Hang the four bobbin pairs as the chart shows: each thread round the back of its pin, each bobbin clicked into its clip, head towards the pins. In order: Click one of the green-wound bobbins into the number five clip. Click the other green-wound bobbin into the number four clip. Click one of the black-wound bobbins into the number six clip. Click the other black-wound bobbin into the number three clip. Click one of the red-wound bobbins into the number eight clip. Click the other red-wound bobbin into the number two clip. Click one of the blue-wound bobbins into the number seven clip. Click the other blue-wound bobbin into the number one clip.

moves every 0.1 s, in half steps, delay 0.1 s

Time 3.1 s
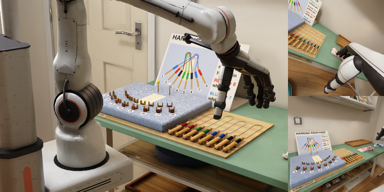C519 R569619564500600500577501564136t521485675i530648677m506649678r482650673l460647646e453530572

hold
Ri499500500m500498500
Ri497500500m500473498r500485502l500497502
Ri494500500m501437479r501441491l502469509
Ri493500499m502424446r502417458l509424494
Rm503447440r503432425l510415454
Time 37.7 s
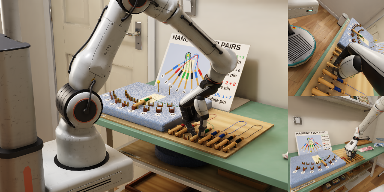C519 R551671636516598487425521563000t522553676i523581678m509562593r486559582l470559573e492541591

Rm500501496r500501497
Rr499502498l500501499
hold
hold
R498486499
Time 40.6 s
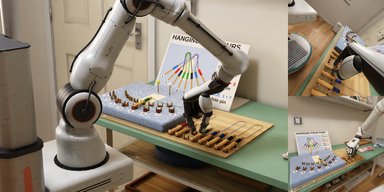C519 R550666635503600498423503563003t521548676i522583678m509562606r485558593l470556584e497543589

hold
hold
R500500500
R499504502500502500500
R499508502
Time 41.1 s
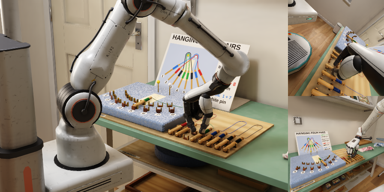C519 R550668635503600498423504564003t521548676i522583678m509562606r485558593l470556584e497544589

R500510500
R500510500
R498508499500500500500
R498506499
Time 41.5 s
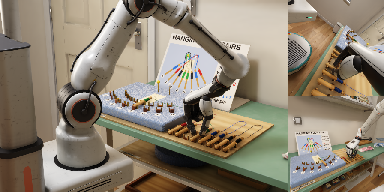C519 R551670636502600498423503564003t521548676i522583678m509562606r485558593l470556584e499544589

R498504499
R498504499
R498504499
R498504499
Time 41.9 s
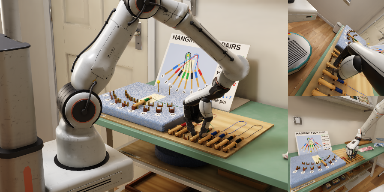C519 R551671636502600498423503564003t521548676i522583678m509562606r485558593l470556584e499545590

R498502499
R498502499
R498504499
hold
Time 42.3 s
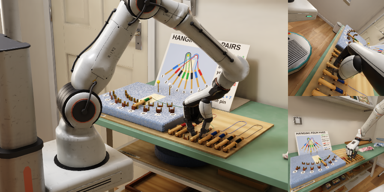C519 R551672636503600498423504564003t521549676i522583678m509562606r485558593l470556584e499545590

R498502499
Rt500499501
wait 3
Rt500501500i500498501
Ri500497501
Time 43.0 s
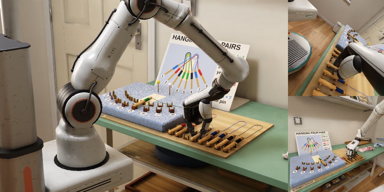C519 R551672636503600497423504564003t521549677i522584678m509562606r485558593l470556584e500545590

Ri500495500
Ri501493500
Rt500503499i500497499
Rt501509498i502492497m500500498r500500499l500500499
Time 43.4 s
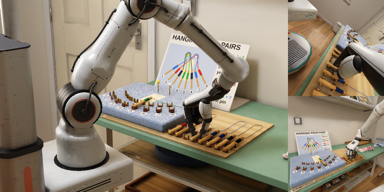C519 R550672636502600498423503564001t521549677i523580679m509562606r485558593l470556584e500545590

Rt501515496i502487495m500499495r500500496l500500496
Rt502517495i503484494l501500496
R498500499m500500495r500500496l501501496
Rm501500495r500501496l501501496
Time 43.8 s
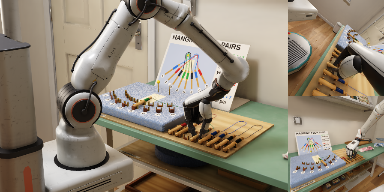C519 R551672636502600498423503564000t521550677i523580678m509561600r486557588l470557579e500545590

Rr500501496
Rm500500496r500501496l500501497
Rm500500496r500501496l500501497
hold
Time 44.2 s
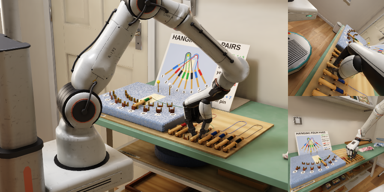C519 R551672636502600498423503564000t522550677i523580678m509561595r486558584l470558576e500545590

R498496499m500500496r500501496l500501497
R498492499
R497488500m500501497r500502498l500501498
R497486500
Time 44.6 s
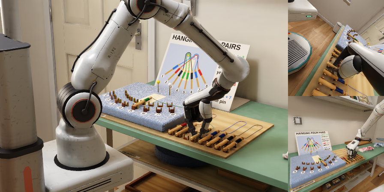C519 R551671636503600498423503564000t522550677i523580678m509562591r486560580l469559573e499545590

R498482499m500502498r499502499
R498476499
R500472500
R500474500
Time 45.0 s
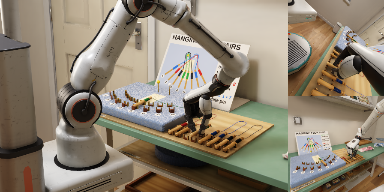C519 R550666636503600498423504564000t522550677i523580678m509564589r485561580l469559572e497543589

R500484500
hold
hold
hold
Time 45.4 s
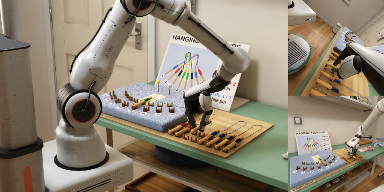C519 R551665636503600498423503564000t521550677i523580678m509564589r485561580l469559572e496543589

R496484499
R493468502
R489450506
R488438511
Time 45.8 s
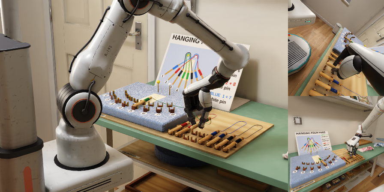C519 R549657637503600498423504564000t521550677i523580678m509564589r485561580l469559572e493541588

R487428512
R485428514
R486432517
R483434520
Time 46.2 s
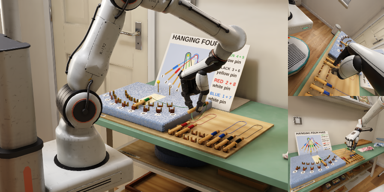C519 R547643640503600498423504564000t521550677i523580678m509564589r485561580l469559572e486537586

R480434523
R479432524
R478436526
R477436530
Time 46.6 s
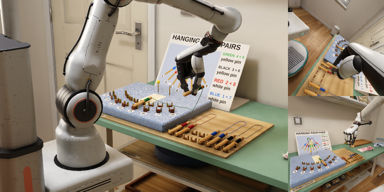C519 R542629645503600498423504564000t521550677i523580678m509564589r485561580l469559572e480535585

R475436534
R473438535
R471442536
R472442542
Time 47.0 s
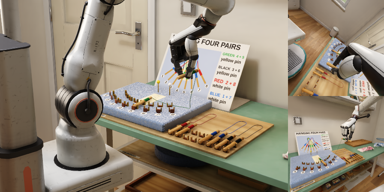C519 R537616653503600497423504564000t521550677i523580678m509564589r485561580l469559572e476534585

R472446542
R472448539
R472452542
R471454546
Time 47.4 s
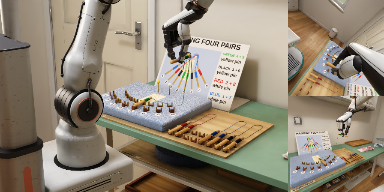C519 R531605663503600497423504564000t521550677i523580678m509564589r485561580l469559572e474534587

R468458546
R465460546
R460464550
R460468552
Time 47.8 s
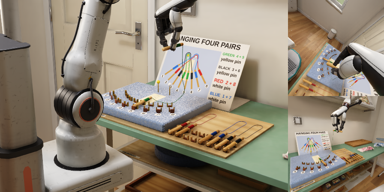C519 R523596674503600497423504564000t521550677i523580678m509564589r485561580l469559572e473534590

R460472558
R460478561
R462480559
R463480555503502500500t503516495
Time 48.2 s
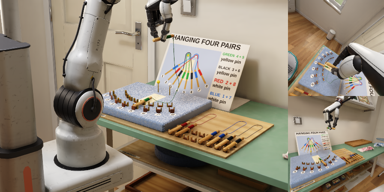C519 R514591688503600496423504564000t521550677i523580678m509564589r485561580l469559572e474535595

R461480554
R461482554504502501500
R463482558
R466482561503504500500
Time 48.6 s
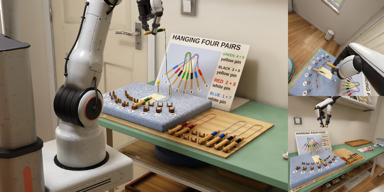C519 R505587701502600497424504565000t522550677i523580678m509564589r485561580l469559572e474537601

R470484562
R475490563504504501500
R492510562
R508530555504504501500
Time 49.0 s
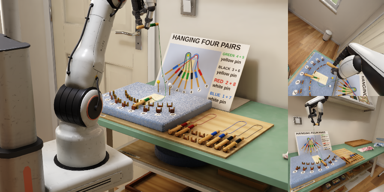C519 R501586714502600497426504567000t522550677i523580678m509564589r485561580l469559572e476542610

R520546550
R527552542504502501500
R531554535504504501500
R531552532
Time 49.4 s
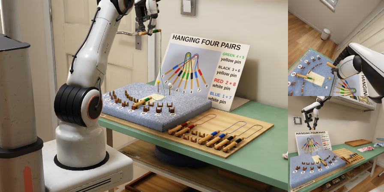C519 R506597724501600498427502569000t522550677i523580678m509564589r485561580l469559572e481548618

R527548526
R524542521503502500500
R519530514
R515520507
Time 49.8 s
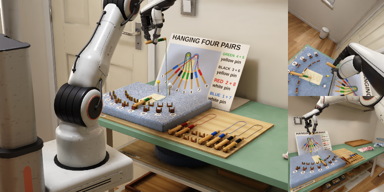C519 R511606729500600498428501570000t522550677i523580678m509564589r485561580l469559572e485553623

R507510501503500500500
hold
hold
hold
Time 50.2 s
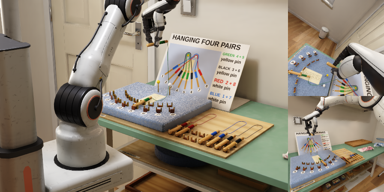C519 R511608730500600499428501570000t522550677i523580678m509564589r485561580l469559572e485554623

hold
R501496496
hold
hold
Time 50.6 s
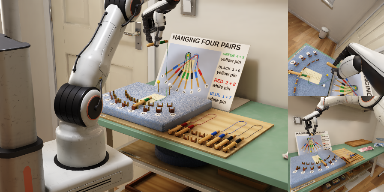C519 R512608730500600499428501570000t522550677i523580678m509564589r485561580l469559572e485554623

hold
hold
hold
R497508500
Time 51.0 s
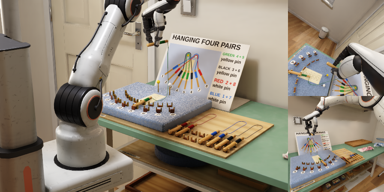C519 R512608730500600499428501570000t522550677i523580678m509564589r485561580l469559572e485554623

R495518503500502500500
R489532509
R483540514501502498500
R480546517501504498500
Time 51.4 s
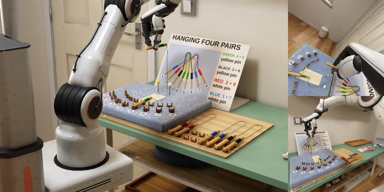C519 R510615732500600499429501571000t522550677i523580678m509564589r485561580l469559572e484554624

R477544517
R476542516503502500500
R471540515503504500500
R467536511
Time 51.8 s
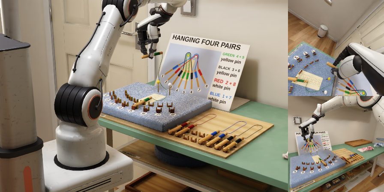C519 R503626737500600499431501573000t522550677i523580678m509564589r485561580l469559572e482554625

R461532508503504500500
R454526505503504500500
R450522499
R451518495501502498500
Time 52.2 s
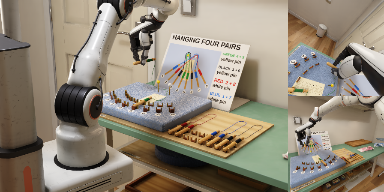C519 R493632738501600500433501574000t522550677i523580678m509564589r485561580l469559572e478551624

R451516489500504500500
R452516485
R455518479
R458518472
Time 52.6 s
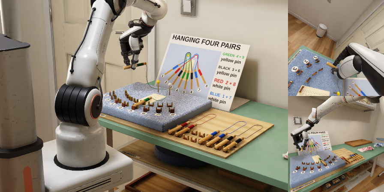C519 R484636736501600499434501575000t522550677i523580678m509564589r485561580l469559572e473547621

R462518464
R466516460
R470516458
R473516455
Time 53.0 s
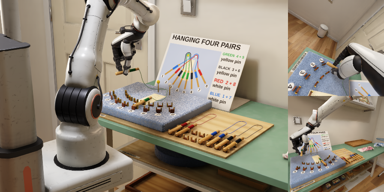C519 R477640728501600500434501575000t522550677i523580678m509564589r485561580l469559572e469542614

R477516453
R488518453500498500500
R499520452500496500500
R512520452
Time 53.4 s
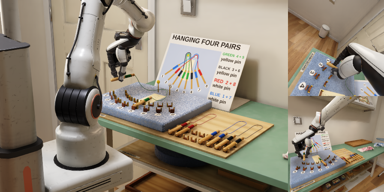C519 R474644718501600500433500574000t522550677i523580678m509564589r485561580l469559572e467539608

R522518453499496502500
R528518456499496502500
R530518457499496502500
R530520460
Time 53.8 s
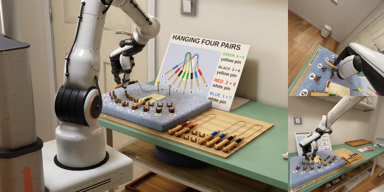C519 R480649708500600501431500572000t522550677i523580678m509564589r485561580l469559572e468537604

R531522464
R529522472
R527520481
R520516489
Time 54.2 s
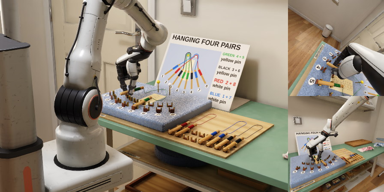C519 R487654703500600500431500572000t522550677i523580678m509564589r485561580l469559572e470538603

R517510493
R508504497
hold
hold
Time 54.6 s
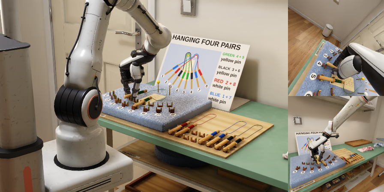C519 R488656703500600500431500572000t522550677i523580678m509564589r485561580l469559572e472538604

hold
R500500494
R501504493501500498500
R501506493
R499506492501502498500
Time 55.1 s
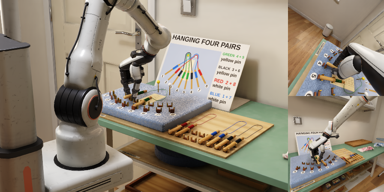C519 R488656702501600500431500572000t522550677i523580678m509564589r485561580l469559572e471538604

R501506493
R501506496501500498500
R500506497
R500506497
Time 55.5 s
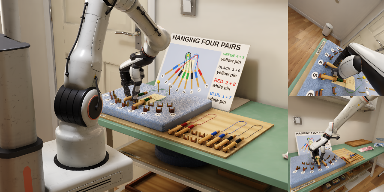C519 R488658701501600501431500573000t522550677i523580678m509564589r485561580l469559572e471538604

R500506497
R500508497
R500508497
R500508497
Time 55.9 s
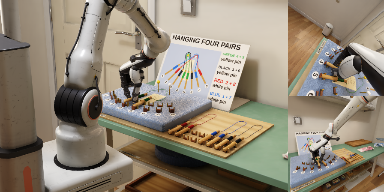C519 R488660701501600501431500573000t522550677i523580678m509564589r485561580l469559572e472538605

R500506497
R500504497
R501504496
R503504497
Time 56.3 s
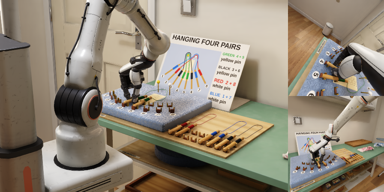C519 R488662701501600501431500573000t522551677i523580679m509564589r485561580l469559572e472539605

R503504497
R501504496
R501504496
R503506497
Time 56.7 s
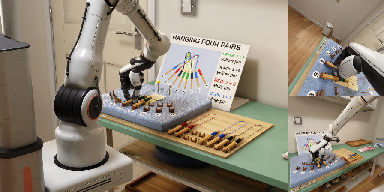C519 R488662701501600501431500573000t522551676i523580679m509564589r485561580l469559572e472539606

hold
hold
hold
hold
hold
hold
hold
hold
R501506496
R501504496
hold
R500502497
hold
hold
R501500496
R501498496
hold
hold
hold
hold
hold
hold
R500498497
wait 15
R500496497
hold
hold
R501494496
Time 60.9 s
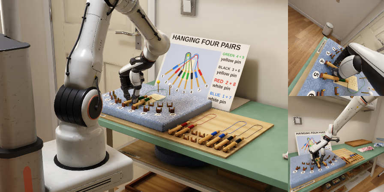C519 R488662701501600501431500573000t522551676i523580679m509564589r485561580l469559572e472539606

hold
hold
hold
hold
hold
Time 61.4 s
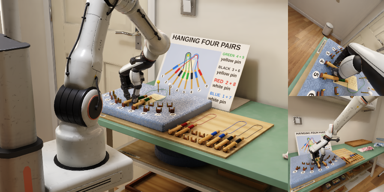C519 R488661701501600501431500573000t522551676i523580679m509564589r485561580l469559572e472539605

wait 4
R500492497
R500484497
R498480499
R498482499
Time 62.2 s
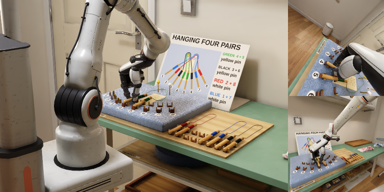C519 R488659701501600501431500573000t522551676i523580679m509564589r485561580l469559572e471538604

R498492499
R500502497
R500508497
R500508497
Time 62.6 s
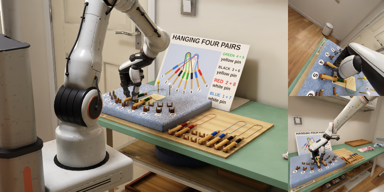C519 R488659701501600501431500573000t522551676i523580679m509564589r485561580l469559572e471538604

R500506497
R500506497
R500506497
R500506497
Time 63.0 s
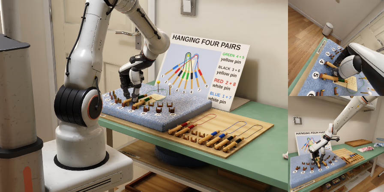C519 R488661701502600501431501573000t522551676i523580679m509564589r485561580l469559572e472539605

R498504499
R498504499
R501502498
R503504497
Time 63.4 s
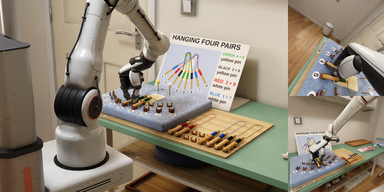C519 R488662701501600501431500573000t522551676i523580679m509564589r485561580l469559572e472539606

R500504497
hold
R500504497
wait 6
Rt501508498i501492498
R500502497t501500500i500499500
Rt500499500i500501500
R500502497t500499500i500501500
Rt500498500i500502500
R501500496t500498500i500503500
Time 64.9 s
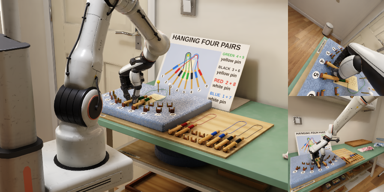C519 R488662702501600501431500573003t522549677i523581679m509564589r485561580l469559572e472539606

Rt500495499i499508499m500499506r500497504l500498504
Rt499497500r501496505
Rt500499500i498507500m500498510r500498509l501498508
Ri498504500m499500506r500499507l501498506
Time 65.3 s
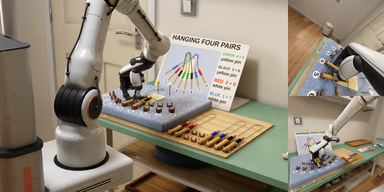C519 R488662701501600501431500573009t522545677i522589678m509562596r486557586l469557577e472539606

Rt500504499i500498499m499500508r500500507l501499507
Rt500510498i501490498m500500502r500500501l501500501
R498496499t501515496i502485496m500500496r500500496l501501497
R501480498m500500495r500500496
